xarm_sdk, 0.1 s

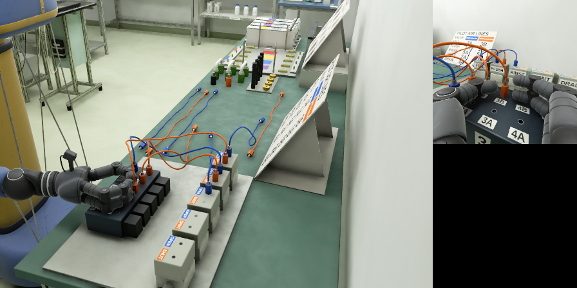R 804 -549 83, 95 30 0, 30 -95 4, 26, tips 0 -25 159, 15 23 160, -15 25 160. Camera 1176 -1233 622, -22 84 -49, 97 26 2
arm.set_servo_cartesian([803.6, -549.4, 83.3, 94.0, -87.6, 103.6])
arm.set_gripper_position(146)
arm.move_thumb(0.0, -24.7, 158.7)
arm.move_index(15.2, 22.9, 159.5)
arm.move_middle(-15.2, 25.1, 160.3)

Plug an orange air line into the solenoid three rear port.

arm.set_servo_cartesian([788.5, -554.5, 86.7, 86.0, -87.7, 111.6])
arm.set_gripper_position(148)
arm.move_thumb(0.0, -24.8, 158.6)
arm.move_index(15.2, 23.3, 159.8)
arm.move_middle(-15.2, 25.9, 160.4)
